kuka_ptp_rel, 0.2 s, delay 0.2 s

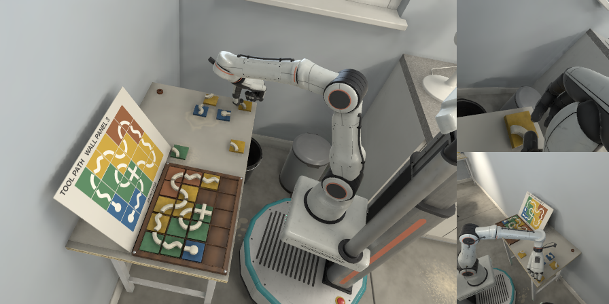R joints 14 15 96 -70 103 85, 514 -258 38, -3 -4 -100, -53 -85 5, 7, tips 25 46 155, 25 87 157, 9 62 105, -14 57 93, -31 56 84. Torso joints 281. Base. Camera 312 756 930, 14 -62 -77, -93 -35 11

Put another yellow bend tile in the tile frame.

GRIP(6.8)
